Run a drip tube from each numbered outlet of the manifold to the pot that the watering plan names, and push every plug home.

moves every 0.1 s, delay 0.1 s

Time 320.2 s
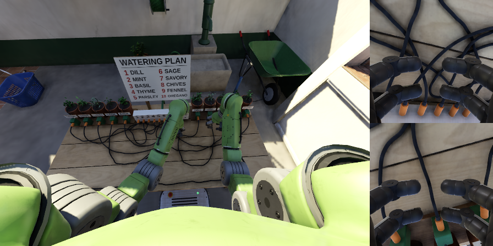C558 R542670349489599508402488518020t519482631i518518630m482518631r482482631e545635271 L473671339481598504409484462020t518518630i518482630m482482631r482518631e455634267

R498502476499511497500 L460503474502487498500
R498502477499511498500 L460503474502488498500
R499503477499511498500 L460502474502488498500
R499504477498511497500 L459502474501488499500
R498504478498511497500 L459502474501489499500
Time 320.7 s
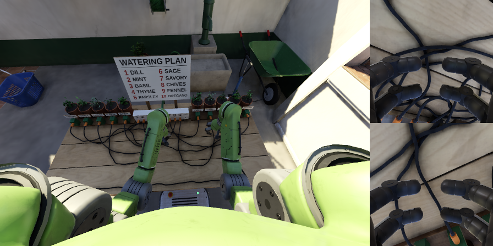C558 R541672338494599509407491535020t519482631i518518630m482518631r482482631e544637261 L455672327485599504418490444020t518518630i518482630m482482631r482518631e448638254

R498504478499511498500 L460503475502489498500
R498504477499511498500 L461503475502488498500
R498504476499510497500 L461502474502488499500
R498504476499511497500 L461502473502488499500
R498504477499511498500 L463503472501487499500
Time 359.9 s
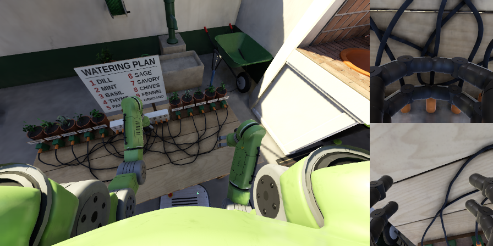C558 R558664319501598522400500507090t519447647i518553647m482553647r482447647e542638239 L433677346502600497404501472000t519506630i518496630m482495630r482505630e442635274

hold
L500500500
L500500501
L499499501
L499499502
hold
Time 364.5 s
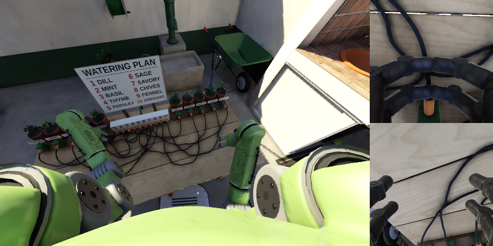C558 R559665319501598522400500507090t519447647i518553647m482553647r482447647e542639239 L369678325501600497404500471000t519506630i518496630m482495630r482505630e420630272

hold
L501500500
L501500502
L500499503
hold
L500499502
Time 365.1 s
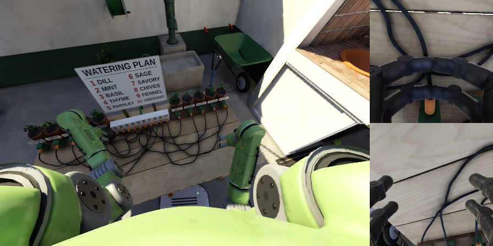C558 R559665319501598522400500507090t519447647i518553647m482553647r482447647e542639239 L369678326501600497404500471000t519506630i518496630m482495630r482505630e420630273

L499499503
L499499504
L499498505
L499499505
L500500501500500500500
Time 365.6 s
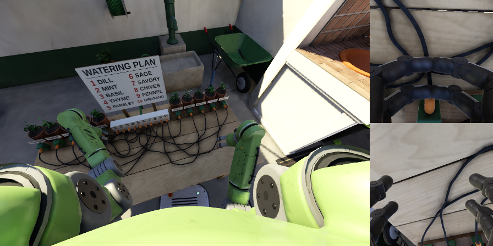C558 R558665319501598522400500507090t519447647i518553647m482553647r482447647e542639240 L369678328501600497404500471000t519506630i518496630m482495630r482505630e419630274

hold
hold
L500499501
hold
hold
L501495498
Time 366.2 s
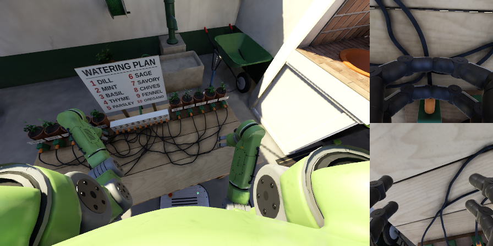C558 R559665319501598522400500507090t519447647i518553647m482553647r482447647e542639240 L369678327501600497404500470000t519506630i518496630m482495630r482505630e419630273

L502492496
hold
L501497497
hold
hold
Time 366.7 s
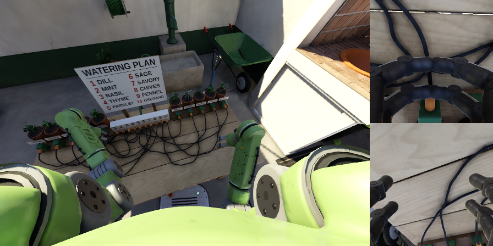C558 R559665319501598521400500507090t519447647i518553647m482553647r482447647e542639239 L369676326501600497404500471000t519506630i518496630m482495630r482505630e420630272

hold
hold
Re501505503 L494497495500500501500e497505499
L486495489501500502500
L478493485501501502500
L473492483501501503500
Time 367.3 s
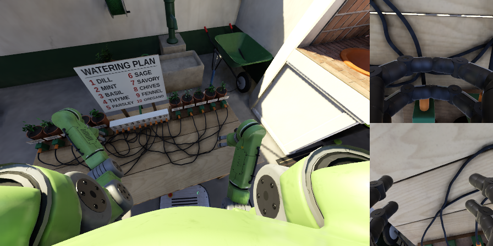C558 R559663319501598522400500507090t519447647i518553647m482553647r482447647e542639240 L365674323500600497404499471000t519506630i518496630m482495630r482505630e418629271

L469493483500500504500
L467495483500500504500
L466497485500500504500
L465499486500500505500
L464499488499500506500
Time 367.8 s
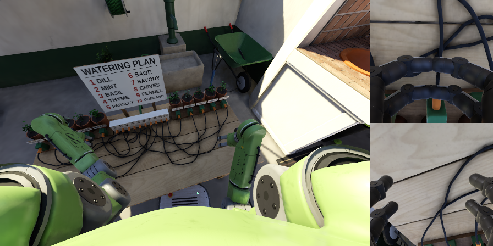C558 R559663319501598522400500507090t519447647i518553647m482553647r482447647e542639240 L349672315494600498404493471000t519506630i518496630m482495630r482505630e411627271

L464499489499500506500
L464499490499500505500
L465500490499500505500
L464500489499500506500
L463500488499500506500
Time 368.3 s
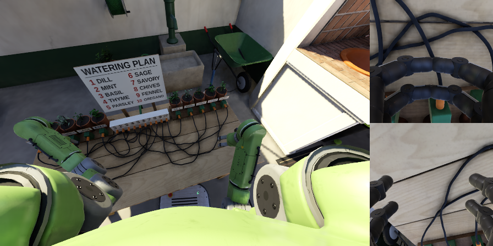C558 R559663319501598522400500507090t519447647i518553647m482553647r482447647e543639240 L331672310487599496405486471000t519506630i518496630m482495630r482505630e403624272

L463500490499500505500
L464501492499500504500
L467503495499500504500
L472505498500500504500
L481508502
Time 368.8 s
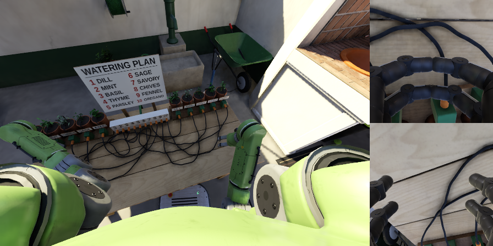C558 R559663319501598522400500507090t519447647i518553647m482553647r482447647e543639240 L311674306479598493407478472000t519506630i518496630m482495630r482505630e391615273

L490509504500500502500
L497506503
hold
hold
hold
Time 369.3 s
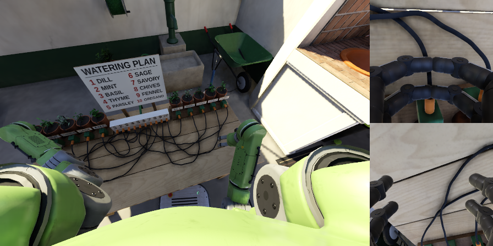C558 R559663319501598522400500507090t519447647i518553647m482553647r482447647e543639240 L306677307477597493407476472000t519506630i518496630m482495630r482505630e389613275

L501499500
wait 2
L501498501
L501498502
L500499502
L500499502
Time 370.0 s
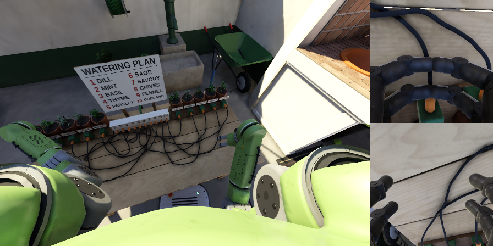C558 R559663319501598522400500507090t519447647i518553647m482553647r482447647e543639240 L306677308477597493407476472000t519506630i518496630m482495630r482505630e389613275

L500499503
L500499504
L500498505
L499498506
L499498506
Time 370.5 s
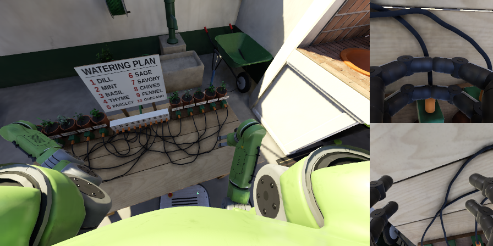C558 R559663319501598522400500507090t519447647i518553647m482553647r482447647e542639241 L306677309477597493407476472000t519506630i518496630m482495630r482505630e388612276

L501499500
L501499500
hold
hold
hold
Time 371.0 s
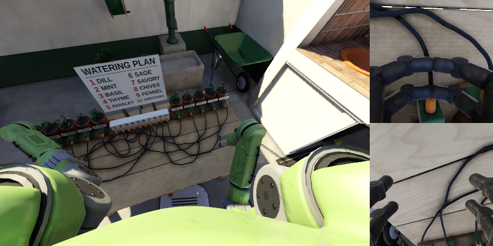C558 R559663319501598522400500507090t519447647i518553647m482553647r482447647e543639240 L306677308477597493407476472000t519506630i518496630m482495630r482505630e388613275

hold
L501494498
L502491496
L502493495
hold
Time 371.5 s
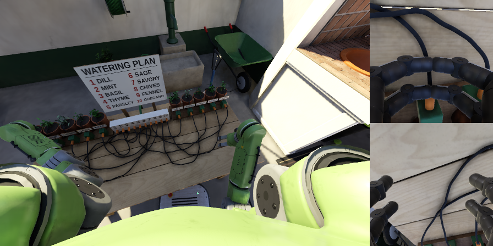C558 R559663319501598521400500507090t519447647i518553647m482553647r482447647e543639240 L306675307477597493407476472000t519506630i518496630m482495630r482505630e389613275

hold
hold
hold
hold
Re501505503 L504492494502500499500t500492496i500515492m500515492r500485492e502510495
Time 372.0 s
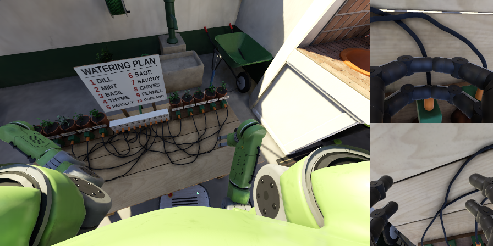C558 R559663319501598522400500507090t519447647i518553647m482553647r482447647e543639240 L306675307477597493407476472000t519506630i518496630m482495630r482505630e389614274

L507485487503500498500t500507508i500494508m500494508r500506508
L511481479505499497500t500534516i500464517m500465517r500533516
L514479474505498496500t500543514i500452515m500454514r500544514
L519485470506496495500t500536508i500458508m500459508r500541509
L522490468506494496500t500518501
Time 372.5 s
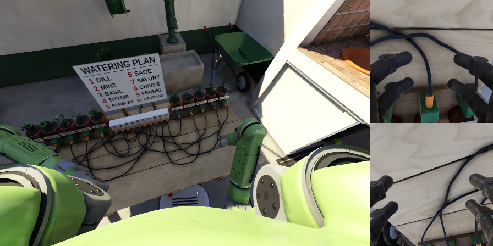C558 R559662319501598522400500507090t519447647i518553647m482553647r482447647e543639241 L312665297482598501407483468075t519546646i518455647m482456647r482543647e393619267

L525494467505493496500r500510500
L526495467505494496500t500503500
L527496467505494496500i500499500
L528497468505494496500
L528497468505494496500
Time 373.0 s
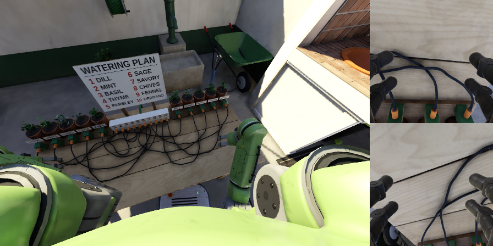C558 R559662319501598522400500507090t519447647i518553647m482553647r482447647e543639241 L324663283486599508410491458090t519553647i518447646m482447646r482553647e401626258

L528497469504494496500
L526499472504495496500
L523500476503496497500
L519500481503497498500
L514500486502497498500
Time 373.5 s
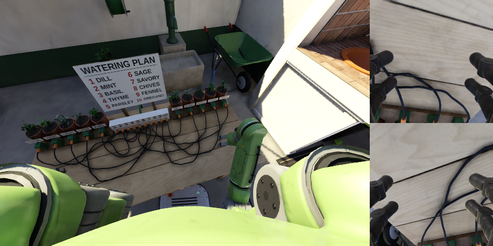C558 R559662319501598522400500507090t519447647i518553647m482553647r482447647e543639241 L337663269490598515414499449090t519553647i518447646m482447646r482553647e414631249

L508501492
L503500496
hold
hold
hold
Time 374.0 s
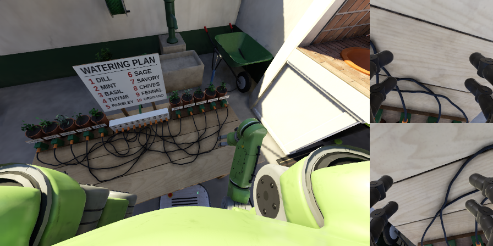C558 R559662319501598522400500507090t519447647i518553647m482553647r482447647e543639241 L339663267491598515415501448090t519553647i518447646m482447646r482553647e415631248

L501499500
hold
hold
hold
hold
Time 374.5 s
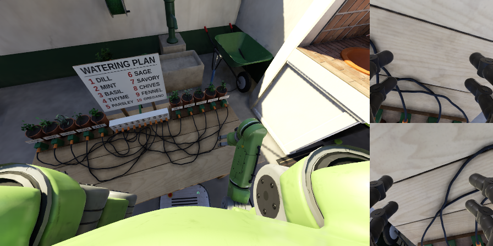C558 R559662319501598522400500507090t519447647i518553647m482553647r482447647e543639241 L339663267491598515415501448090t519553647i518447646m482447646r482553647e415631248

hold
hold
hold
hold
hold
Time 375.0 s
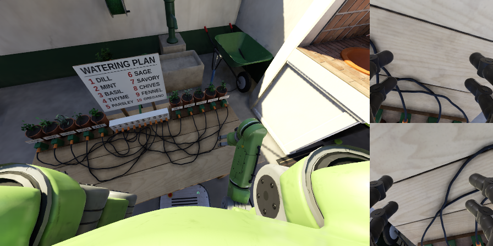C558 R559662319501598522400500507090t519447647i518553647m482553647r482447647e543639241 L339663267491598515415501448090t519553647i518447646m482447646r482553647e415631248

done
